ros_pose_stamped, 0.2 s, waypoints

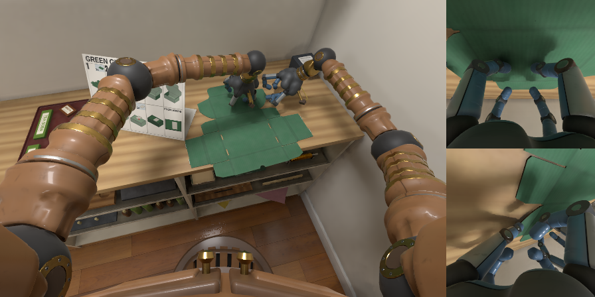R 850 -209 30, 15 59 -79, 19 77 61, 18, tips 0 -4 181, 34 0 132, 0 34 132, -34 0 132. L 853 -58 34, 42 15 -89, -82 49 -31, 67, tips 0 43 178, 42 1 179, 0 -44 179, -44 0 179. Base. Head 1 57. Camera 106 -2 705, 54 1 -84, 2 -100 0
right_pose: {position: {x: 0.8497, y: -0.2094, z: 0.0301}, orientation: {x: 0.114, y: 0.940, z: 0.319, w: 0.039}}
right_gripper: {position: 0.0183}
right_thumb: {thumb_x: 0.0000, thumb_y: -0.0035, thumb_z: 0.1808}
right_index: {index_x: 0.0341, index_y: 0.0001, index_z: 0.1320}
right_middle: {middle_x: -0.0001, middle_y: 0.0344, middle_z: 0.1321}
right_ring: {ring_x: -0.0342, ring_y: 0.0000, ring_z: 0.1317}
left_pose: {position: {x: 0.8526, y: -0.0583, z: 0.0339}, orientation: {x: -0.503, y: 0.833, z: -0.048, w: 0.225}}
left_gripper: {position: 0.0668}
left_thumb: {thumb_x: 0.0000, thumb_y: 0.0426, thumb_z: 0.1781}
left_index: {index_x: 0.0418, index_y: 0.0006, index_z: 0.1786}
left_middle: {middle_x: 0.0000, middle_y: -0.0438, middle_z: 0.1788}
left_ring: {ring_x: -0.0436, ring_y: 0.0000, ring_z: 0.1789}
base: {forward: 0.0000, left: 0.0000, turn_left: 0.000}
head: {pan: 0.020, tilt: 0.999}

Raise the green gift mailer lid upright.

right_pose: {position: {x: 0.8497, y: -0.2023, z: 0.0380}, orientation: {x: 0.111, y: 0.939, z: 0.322, w: 0.038}}
right_gripper: {position: 0.0021}
right_thumb: {thumb_x: 0.0000, thumb_y: 0.0054, thumb_z: 0.1757}
right_index: {index_x: 0.0341, index_y: 0.0001, index_z: 0.1322}
right_middle: {middle_x: -0.0001, middle_y: 0.0342, middle_z: 0.1319}
right_ring: {ring_x: -0.0341, ring_y: -0.0003, ring_z: 0.1324}
left_pose: {position: {x: 0.8515, y: -0.0582, z: 0.0228}, orientation: {x: -0.503, y: 0.832, z: -0.054, w: 0.227}}
left_gripper: {position: 0.0812}
left_thumb: {thumb_x: 0.0000, thumb_y: 0.0572, thumb_z: 0.1822}
left_index: {index_x: 0.0548, index_y: 0.0046, index_z: 0.1816}
left_middle: {middle_x: 0.0000, middle_y: -0.0438, middle_z: 0.1790}
left_ring: {ring_x: -0.0433, ring_y: 0.0000, ring_z: 0.1790}
base: {forward: 0.0000, left: -0.0001, turn_left: 0.000}
